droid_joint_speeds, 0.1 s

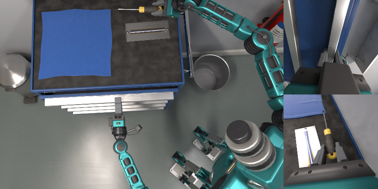R joints 92 35 -89 46 -80 49 -33, 738 -286 199, 64 27 -72, 57 -79 21, 32. L joints 25 32 -31 86 120 -21 9, 599 123 97, 71 -70 0, 0 0 100, 24. Torso joints 179. Camera 383 209 1284, 13 -15 -98, -74 -67 0

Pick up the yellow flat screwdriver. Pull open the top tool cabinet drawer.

[0.25, 0.19, -0.19, 0.95, -0.38, 0.00, 0.84, 1.00, -0.56, 0.40, 0.38, 0.47, 0.32, -0.09, -0.19, 1.00, 0.002]
